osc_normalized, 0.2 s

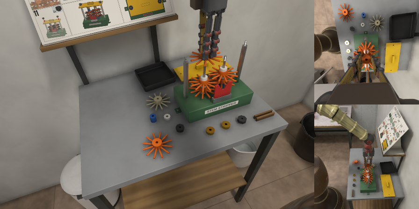R 617 24 234, 0 0 -100, 100 7 0, 29. Base. Camera 125 263 545, 70 -9 -71, -24 -97 -11

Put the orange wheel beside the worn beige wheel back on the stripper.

[-0.004, -0.002, -0.016, 0.000, 0.000, 0.000, 0.70, 0.000, 0.000, 0.000]
